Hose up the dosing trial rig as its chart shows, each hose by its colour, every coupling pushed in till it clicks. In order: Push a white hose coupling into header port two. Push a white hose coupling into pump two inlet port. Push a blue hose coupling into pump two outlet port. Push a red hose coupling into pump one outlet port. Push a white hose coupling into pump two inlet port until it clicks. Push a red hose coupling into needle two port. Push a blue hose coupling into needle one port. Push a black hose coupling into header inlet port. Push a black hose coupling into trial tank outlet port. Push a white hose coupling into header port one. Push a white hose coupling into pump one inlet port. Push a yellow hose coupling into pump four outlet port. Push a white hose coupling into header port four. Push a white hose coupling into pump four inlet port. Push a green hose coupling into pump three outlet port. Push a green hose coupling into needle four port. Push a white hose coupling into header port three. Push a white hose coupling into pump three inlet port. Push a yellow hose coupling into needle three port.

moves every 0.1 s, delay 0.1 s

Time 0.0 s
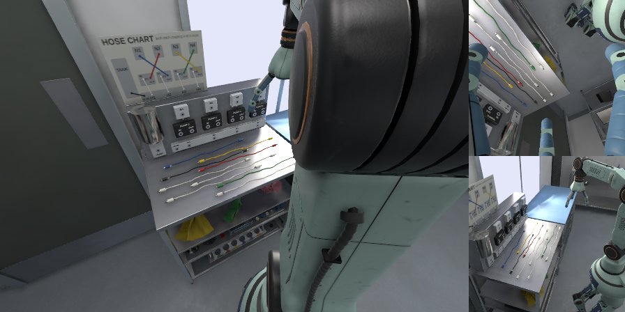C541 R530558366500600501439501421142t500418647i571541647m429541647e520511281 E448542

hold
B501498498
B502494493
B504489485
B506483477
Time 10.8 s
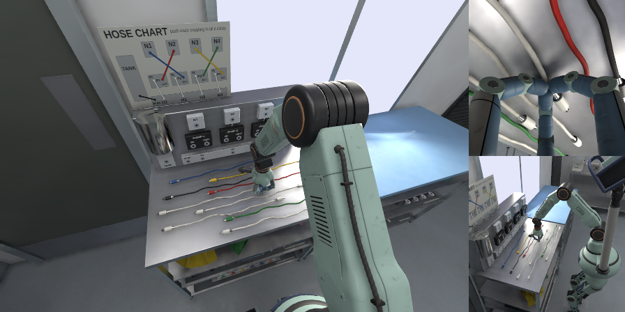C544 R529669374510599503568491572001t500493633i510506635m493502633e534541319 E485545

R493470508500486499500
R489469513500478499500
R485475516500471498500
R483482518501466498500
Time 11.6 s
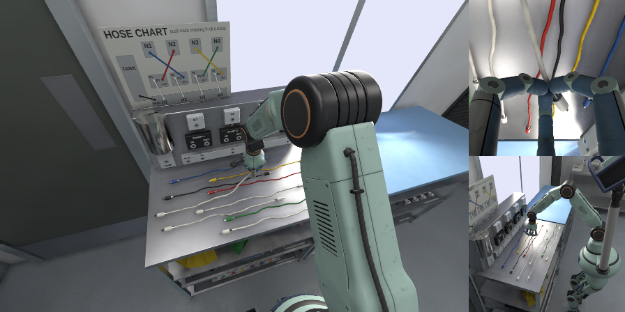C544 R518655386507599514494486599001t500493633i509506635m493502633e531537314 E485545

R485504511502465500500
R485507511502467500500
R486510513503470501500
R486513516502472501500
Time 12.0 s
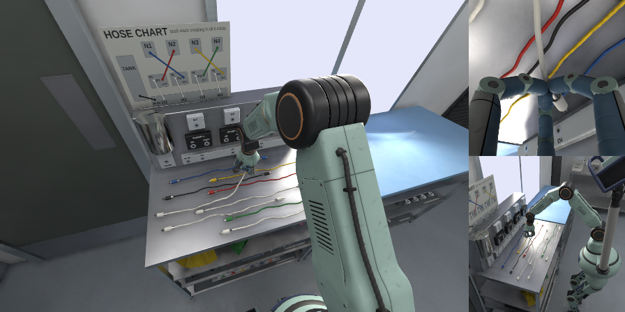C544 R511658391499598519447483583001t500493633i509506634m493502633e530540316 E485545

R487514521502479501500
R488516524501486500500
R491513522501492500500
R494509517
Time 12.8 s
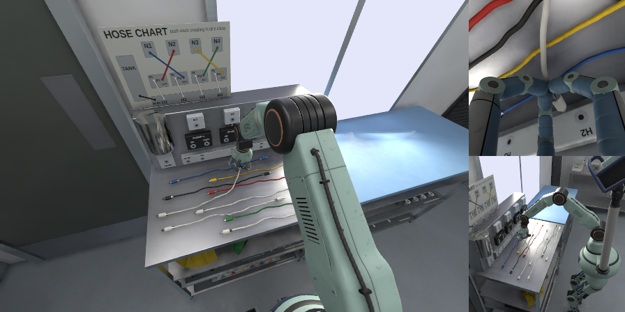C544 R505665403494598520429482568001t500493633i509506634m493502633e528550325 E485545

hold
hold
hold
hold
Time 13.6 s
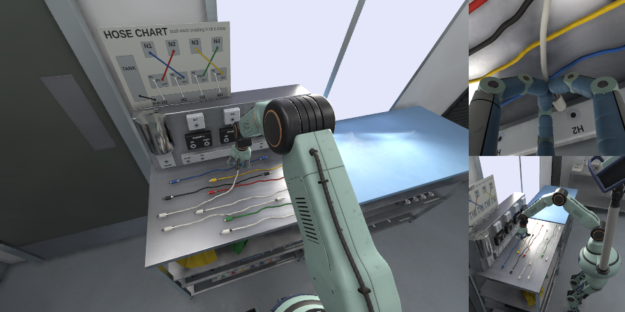C544 R502663405493598520423482561001t500493633i509506634m493502633e527552325 E485545

R495498506
R498501506
R499503506
R499503505
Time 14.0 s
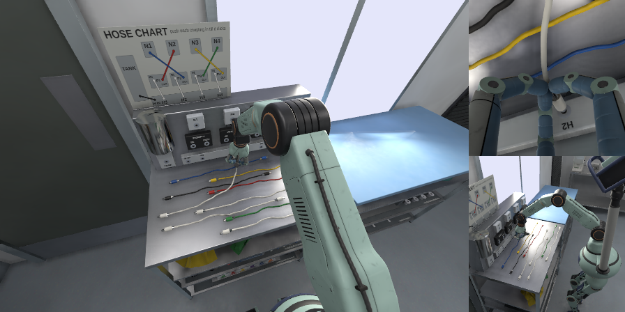C544 R501663408492598519421482558001t500493633i509506634m493502633e527554327 E485545

R499501505
R499500504
hold
R500500501
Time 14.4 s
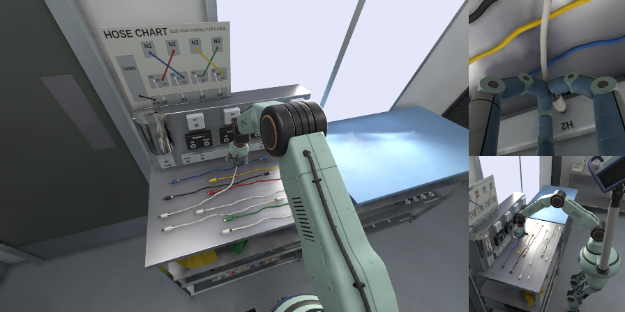C544 R500664409492598519421482558001t500493633i509506634m493502633e527555328 E485545

hold
hold
R500501499
hold
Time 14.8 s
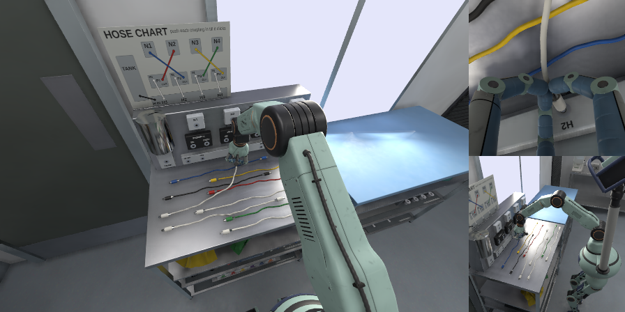C544 R501664409492598519421482558001t500493633i509506634m493502633e527555328 E485545

R500501501
R500502503
R500502504
R499500504
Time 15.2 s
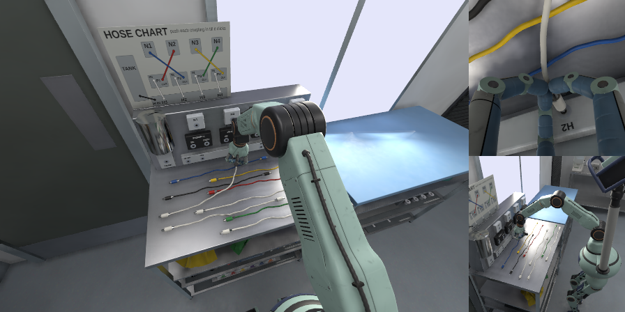C544 R500665411492598519421482558001t500493633i509506634m493502633e526557328 E485545

hold
R500500501
hold
hold
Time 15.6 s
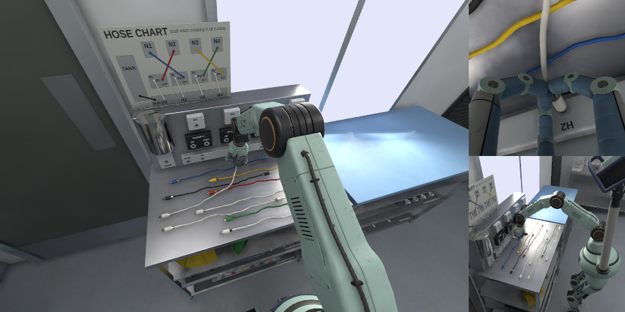C544 R500665411492598519421482558001t500493633i509506634m493502633e526557329 E485545

R500500500
R500501499
R500502501
R500502503
R500501504
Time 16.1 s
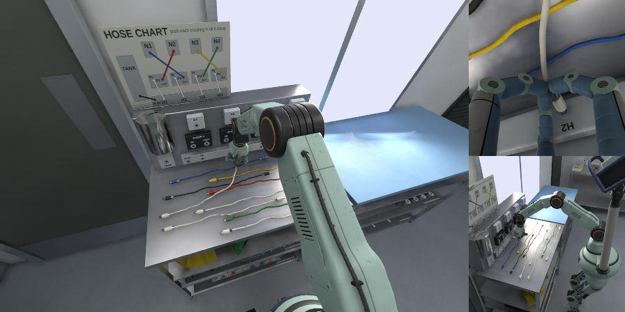C544 R500665411492598519421482558001t500493633i509506634m493502633e526558329 E485545

R499500504
R499500504
hold
hold
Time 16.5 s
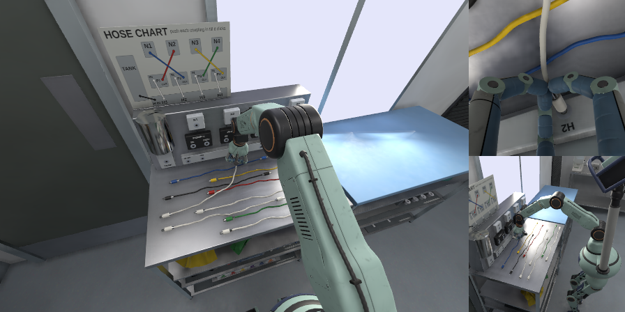C544 R500665412492598519421482558001t500492633i509506634m493501633e526558330 E485545

hold
R498497503508505503500
R496496504514509505500
R495495504514509505500
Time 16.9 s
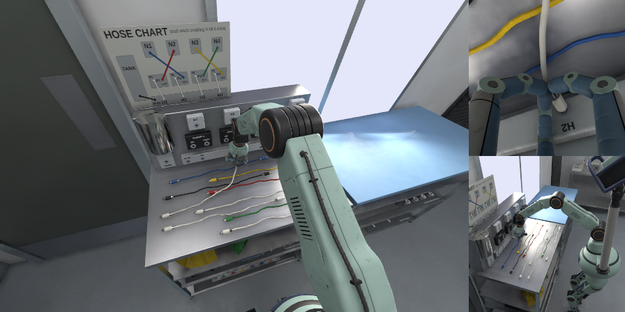C544 R500665413490595529426473561001t500492633i509505634m493501633e526554327 E485545

R495497505511506504500
R496498507506504502500
R498499507
R499498507
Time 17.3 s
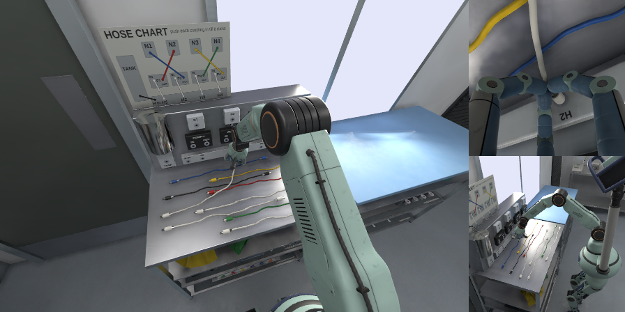C544 R498664414489592538431465563002t500491633i510504634m493500633e526552326 E485545

R498496506
R496498505
R495502504
R498504505
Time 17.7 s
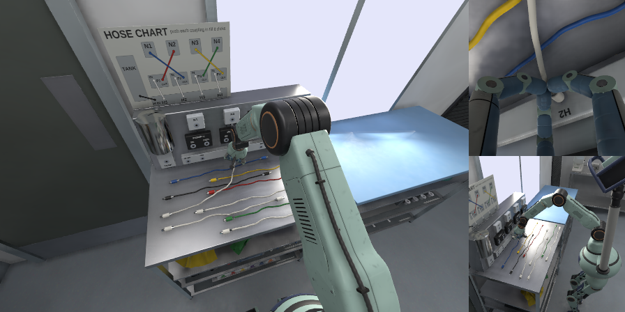C544 R498663414489592538431465563002t500491633i510504634m493500633e525552326 E485545

R501504506
R503501507
R503498507
R499497505
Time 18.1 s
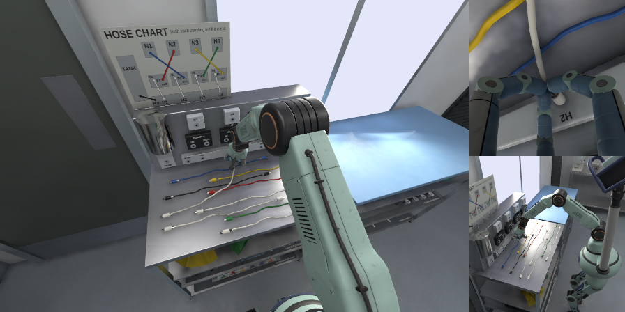C544 R499664414489592538431465563002t500491633i510504634m493500633e526553326 E485545

R495497504
hold
hold
hold
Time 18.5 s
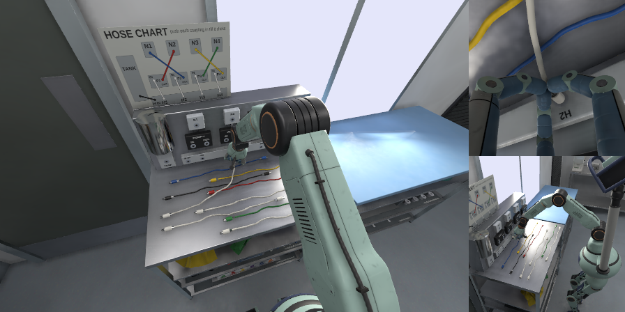C544 R498664414489592538431465563002t500491633i510504634m493500633e526552326 E485545

R498498507
R498498509
R499500509
R499503507
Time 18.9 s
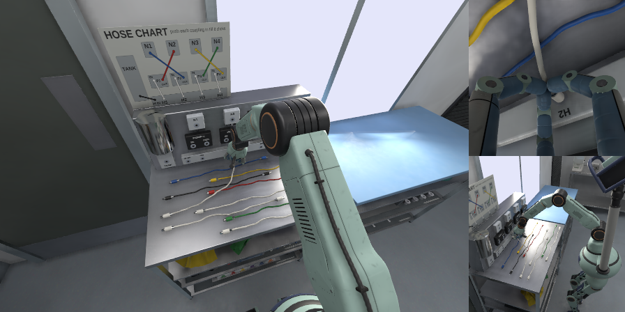C544 R498664415489592538431466563002t500491633i510504634m493500632e526553326 E485545

R498501505
R497498504
hold
hold
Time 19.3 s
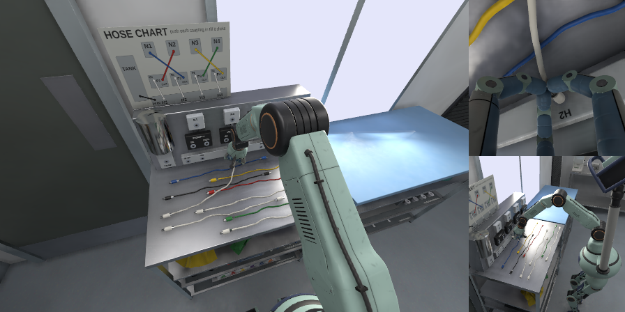C544 R498664415489592538431465563002t500491633i510504634m493500633e526553326 E485545

hold
R498499502t500507496i490496493m507499495
R500499498t500499498i497500496m499504498
R501498494498500499500t500490500i506505498m491509500
R503496490494500498500t500488500i509507498m488510500
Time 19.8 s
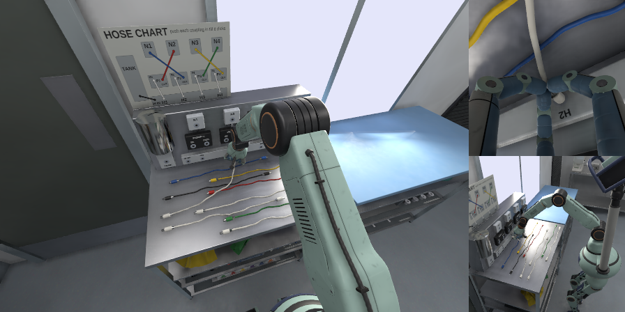C544 R499663414489592538431465563003t500490632i510504633m492502632e526552325 E485545

R505495487490500497500t500488500i510507500m490508501
R505494487489500497500t500495500i506504501
R503496492493500499500
hold
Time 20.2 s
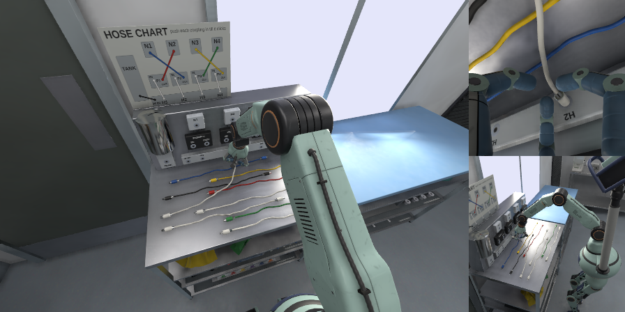C544 R500661408493596526430476567028t500477632i519511632m482511632e526551324 E485545

hold
hold
R498491494499492499500
R496481486498484499500
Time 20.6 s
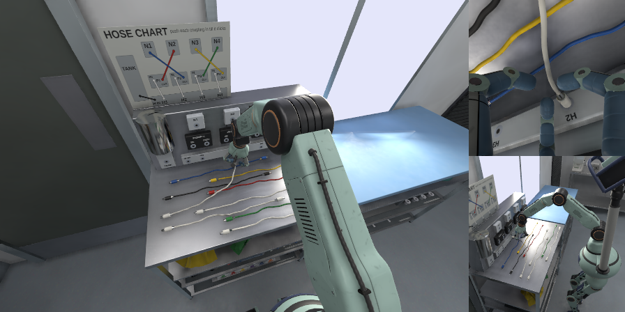C544 R500660407492597524427478564028t500478633i519511633m481511632e527550324 E485545

R490475477497478499500
R483475471497474499500
R472479465496470498500
R463485461496469497500
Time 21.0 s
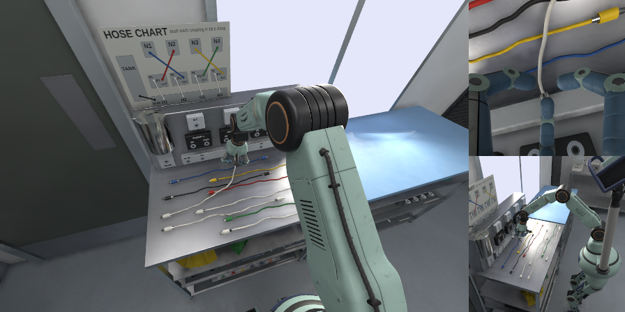C544 R493650394486598516407482532028t500478633i519511633m481511632e526541316 E485545

R456491459497471497500
R454495459497472498500
R454497460497473498500
R454498461498474498500
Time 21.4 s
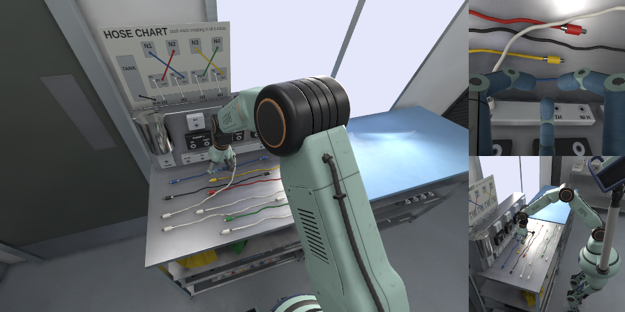C544 R476647378486599508401486496028t500478633i519511633m481511632e519537309 E485545

R453500460499474498500
R452501460499474499500
R453503460499474499500
R454505461499474499500
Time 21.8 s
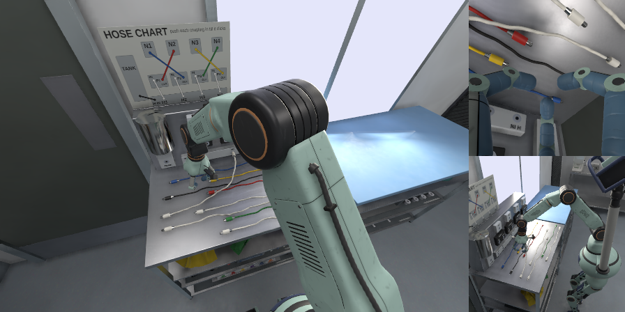C544 R453647358488599501412489454028t500478633i519511633m481511632e509538304 E485545

R456509462499475499500
R460513466500478499500
R467518472500482500500
R474522478500486500500
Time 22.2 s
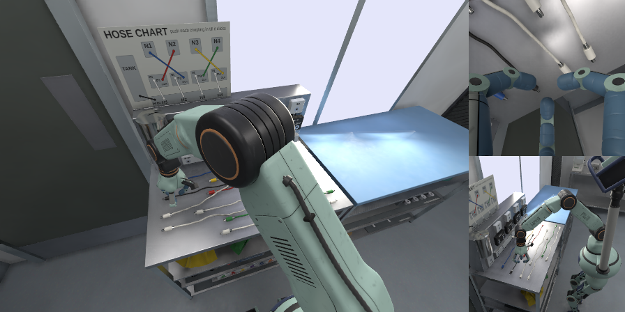C544 R437652345490599497429491430028t500478633i519511633m481511632e498543300 E485545

R484524486500491500500
R492522493500495500500
R497513498
hold
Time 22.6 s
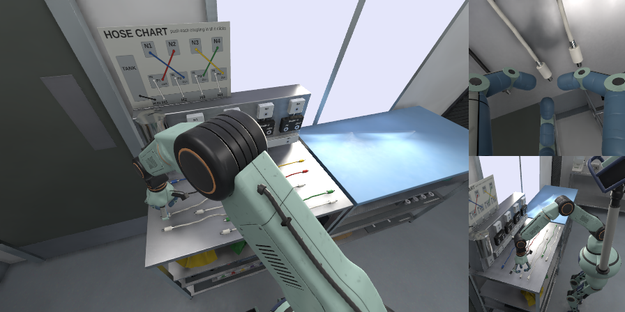C544 R431661339491600496439491421028t500478633i519511633m481511632e493548301 E485545

hold
hold
R507509505500502501500
R513519510500503501500
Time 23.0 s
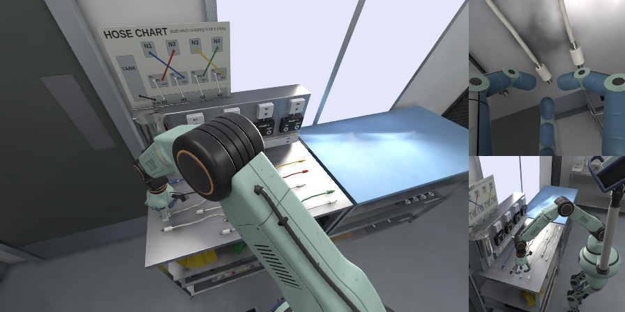C544 R432663340490599496438491422028t500478633i519511633m481511632e494548302 E485545

R513524511500503500500
R510525509500502500500
R505522505
R502517502500501500500
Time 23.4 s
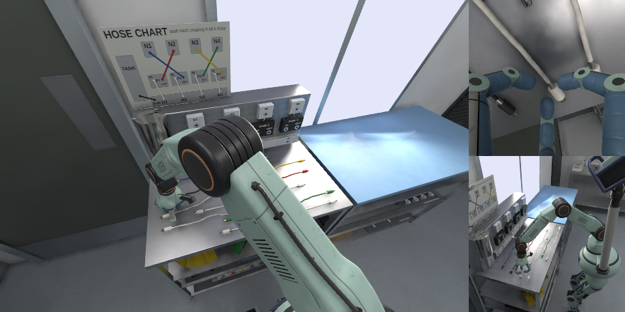C544 R436672344490599496436491424028t500478633i519511633m481511632e493553306 E485545

R500509501
hold
Rt500500501
hold
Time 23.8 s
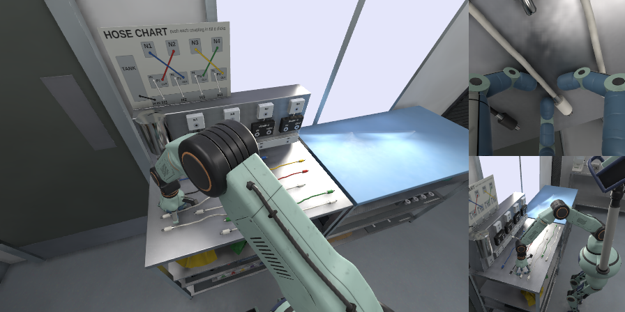C544 R436675344490599496435491425028t500479632i519511633m481511632e492554307 E485545

hold
R498501499
R496501498
Rt500499502
hold
Rt500498502
